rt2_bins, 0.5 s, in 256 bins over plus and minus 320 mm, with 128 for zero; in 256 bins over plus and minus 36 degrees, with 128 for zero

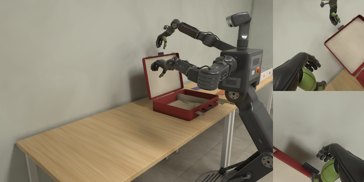R 697 -52 488, 12 -1 -99, 99 0 12, 50, tips 15 14 124, 21 79 126, 4 79 125, -13 80 122, -27 82 110. L 426 325 354, 60 -20 -78, -74 24 -63, 42, tips 15 -18 125, 21 -76 125, 4 -75 125, -13 -76 121, -28 -78 109. Base. Camera -473 1469 628, 67 -69 -26, -72 -69 -2

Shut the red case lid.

0 132 129 127 128 126 128 123 128 128 128 128 128 128 128 128 128 128 128 128 128 128 128 127 133 128 125 125 136 144 128 128 128 128 128 128 128 128 128 128 128 128 128 128 128 128 128 128
